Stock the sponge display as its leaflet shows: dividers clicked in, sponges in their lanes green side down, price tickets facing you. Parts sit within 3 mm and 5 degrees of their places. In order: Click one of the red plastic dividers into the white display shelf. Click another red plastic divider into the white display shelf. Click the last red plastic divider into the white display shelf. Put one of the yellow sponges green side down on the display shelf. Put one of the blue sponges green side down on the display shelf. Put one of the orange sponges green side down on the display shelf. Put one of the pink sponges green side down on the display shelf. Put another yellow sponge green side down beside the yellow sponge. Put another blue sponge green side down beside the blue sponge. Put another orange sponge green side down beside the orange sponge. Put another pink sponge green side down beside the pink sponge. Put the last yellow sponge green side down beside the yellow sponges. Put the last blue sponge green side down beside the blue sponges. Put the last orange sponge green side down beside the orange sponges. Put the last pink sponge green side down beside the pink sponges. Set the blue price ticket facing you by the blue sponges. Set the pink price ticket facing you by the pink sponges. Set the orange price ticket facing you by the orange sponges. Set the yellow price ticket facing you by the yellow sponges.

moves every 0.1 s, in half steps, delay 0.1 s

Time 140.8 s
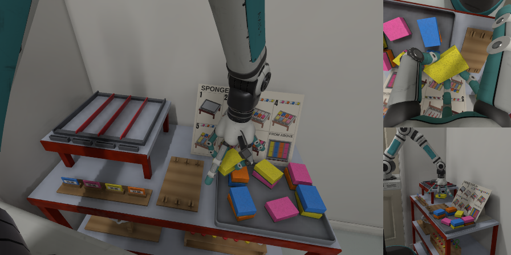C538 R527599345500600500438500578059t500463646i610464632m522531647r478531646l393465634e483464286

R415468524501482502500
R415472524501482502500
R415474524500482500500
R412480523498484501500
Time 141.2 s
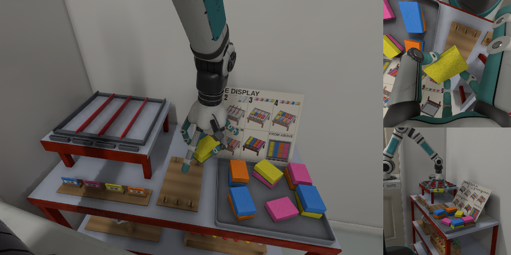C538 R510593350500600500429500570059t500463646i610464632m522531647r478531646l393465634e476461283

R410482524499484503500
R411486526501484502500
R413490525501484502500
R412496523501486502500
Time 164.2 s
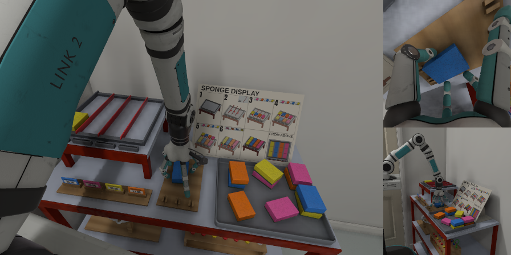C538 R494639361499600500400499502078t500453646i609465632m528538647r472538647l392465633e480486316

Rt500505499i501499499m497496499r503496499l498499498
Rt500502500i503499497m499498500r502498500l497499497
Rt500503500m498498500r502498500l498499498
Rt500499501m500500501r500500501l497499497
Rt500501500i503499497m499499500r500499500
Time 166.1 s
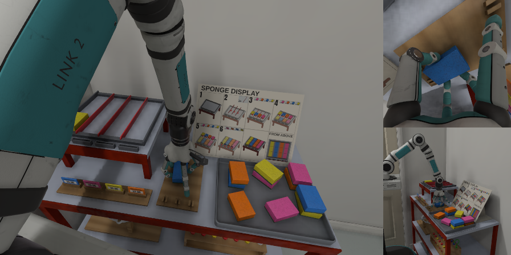C538 R494640361499600500400499502057t500464646i600468640m522530646r478530646l400468640e480486317

Rt500499500i502499498m501501500r499501500l497499498
hold
Rt500498500m501502500r499502500
Rt500498500i504499497m501502500
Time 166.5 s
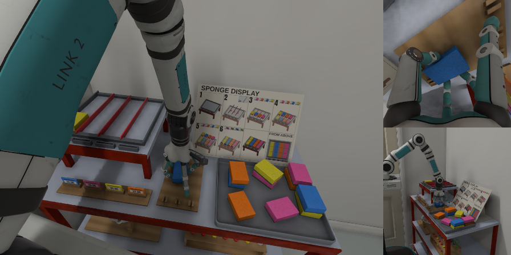C538 R494640361499600500400499502059t500463646i598468641m522531646r477531646l398467638e480486317

Rt500496500m502503500r498503500l499500499
Ri507498495l494498495
Rt500497501i513496490m502502501l495499496
Rr499502501l495498496
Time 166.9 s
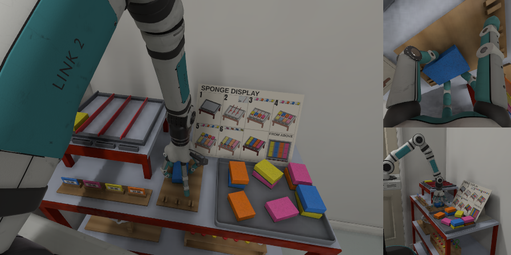C538 R494640361499600500400499502066t500459646i600467640m524533646r476533646l397467638e480486317

Ri507498494m501501501l491497492
R501496497t500499500i504499496l492497493
R501494497i504499496
R501494497i504499497
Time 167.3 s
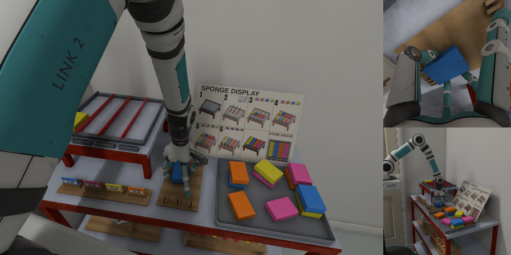C538 R494639361499600500400499502070t500457647i607465634m525534647r475535647l389464631e480486316

R502494499l498499498
Ri504499496
Ri503499497l499500499
Rt500502500m498498500r501498500
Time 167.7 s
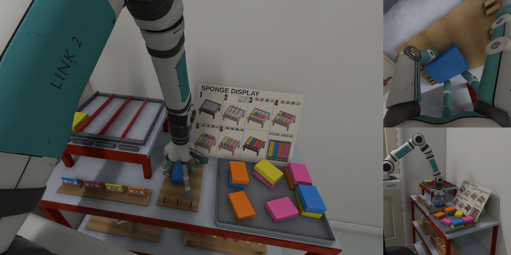C538 R494639361499600500400499502070t500457647i612464630m525535647r475535647l388463630e480485316

Rt500505500m496496500r503495500
Rt500505500m496495500
Rt500505500r503496500
Rt500503499i499500501m499498499r501498499
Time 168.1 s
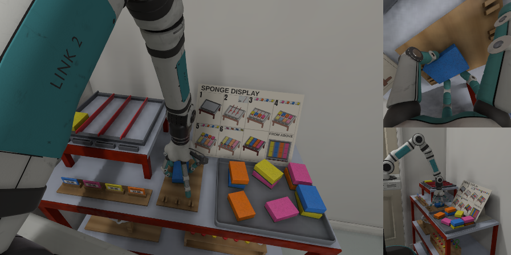C538 R494638361499600500400499502062t500461647i613464629m522531647r477532647l389464631e480485316

Rt500506498i495501504m497496498r503496498l501500501
Ri494502505m497495498l505502505
Rt500507498i494502505m496494498r504494498l508502506
Ri494502505l508502506
Ri494502505l506502505
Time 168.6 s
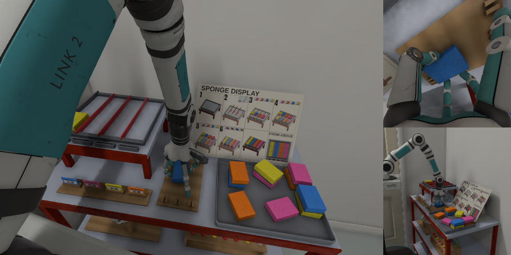C538 R494639361499600500400499502058t500462646i607465634m522530646r478530646l395466636e480485316

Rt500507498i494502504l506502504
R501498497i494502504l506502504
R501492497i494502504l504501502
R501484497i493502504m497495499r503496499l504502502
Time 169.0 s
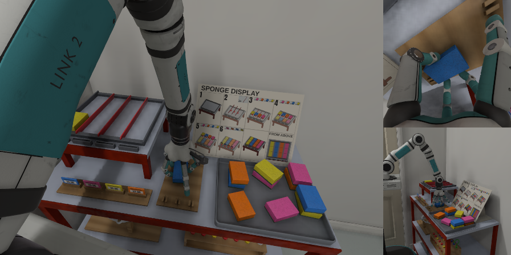C538 R494638361499600500400499502055t500464646i599468640m521529646r479529646l403468641e480485316

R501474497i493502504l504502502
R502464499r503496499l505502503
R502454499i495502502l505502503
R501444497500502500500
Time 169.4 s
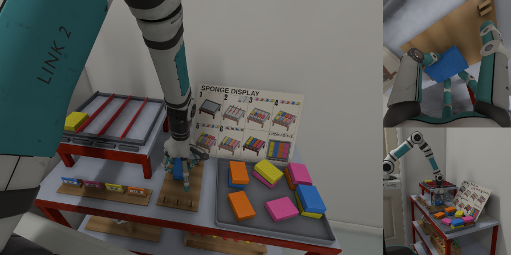C538 R494632361499600500400499502053t500465646i593470643m519528646r480528646l407470643e479482313

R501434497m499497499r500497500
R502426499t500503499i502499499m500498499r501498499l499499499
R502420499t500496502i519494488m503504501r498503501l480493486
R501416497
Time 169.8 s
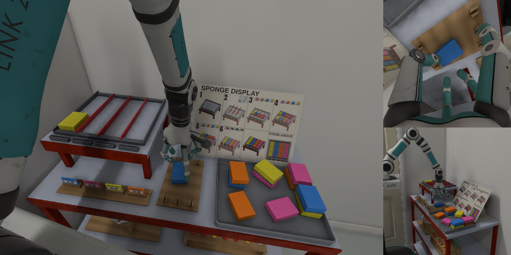C538 R494616361500600500400500503047t500468645i594470642m519525645r481526645l405469643e476472303

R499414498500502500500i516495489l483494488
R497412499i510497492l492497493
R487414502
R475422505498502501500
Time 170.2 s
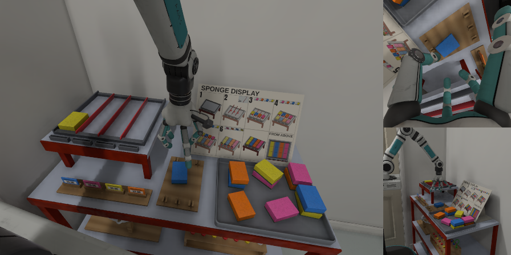C538 R493597361500600500400500504055t500465647i611464630m521529646r479529646l388463630e471464291

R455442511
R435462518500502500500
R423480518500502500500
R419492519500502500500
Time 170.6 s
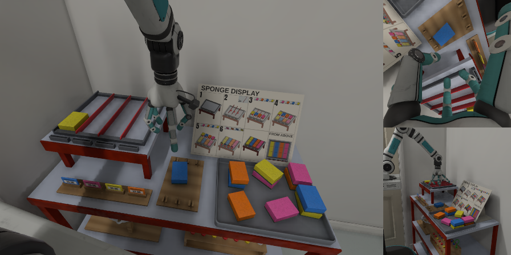C538 R482589364500600500400500506055t500465647i612464629m521529646r479529646l388463629e467461287

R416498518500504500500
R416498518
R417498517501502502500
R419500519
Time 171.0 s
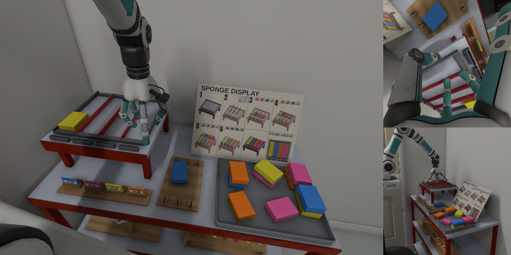C538 R464588369501600500400501508055t500465647i612464629m521529646r479529646l388463629e461462289

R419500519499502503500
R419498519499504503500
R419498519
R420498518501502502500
